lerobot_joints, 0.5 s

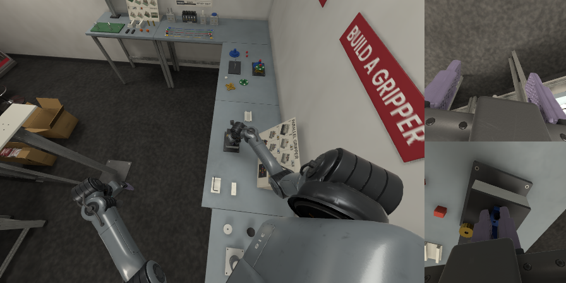R joints -5 11 29 84 -34 -76 -148, 367 -486 971, 7 -11 -99, 45 89 -7, 15. L joints 28 -4 -7 70 0 -99 7, 587 173 1116, 0 0 -100, 0 -100 0, 94. Torso joints 738. Base. Camera 200 -49 1851, 29 -35 -89, -77 -64 0
{"right_j1.pos": -5.0, "right_j2.pos": 10.5, "right_j3.pos": 29.1, "right_j4.pos": 83.9, "right_j5.pos": -33.6, "right_j6.pos": -75.8, "right_j7.pos": -148.4, "right_grip.pos": 15, "left_j1.pos": 28.5, "left_j2.pos": -3.6, "left_j3.pos": -6.7, "left_j4.pos": 70.5, "left_j5.pos": 0.3, "left_j6.pos": -99.2, "left_j7.pos": 7.4, "left_grip.pos": 100, "t1.pos": 737.9, "forward.pos": 0.0, "left.pos": 0.0, "turn_left.pos": 0.0}

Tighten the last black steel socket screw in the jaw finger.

{"right_j1.pos": -4.9, "right_j2.pos": 9.9, "right_j3.pos": 29.4, "right_j4.pos": 84.1, "right_j5.pos": -31.9, "right_j6.pos": -76.0, "right_j7.pos": -146.4, "right_grip.pos": 0, "left_j1.pos": 28.5, "left_j2.pos": -3.6, "left_j3.pos": -6.7, "left_j4.pos": 70.5, "left_j5.pos": 0.3, "left_j6.pos": -99.2, "left_j7.pos": 7.4, "left_grip.pos": 100, "t1.pos": 737.8, "forward.pos": 0.0, "left.pos": 0.0, "turn_left.pos": 0.0}
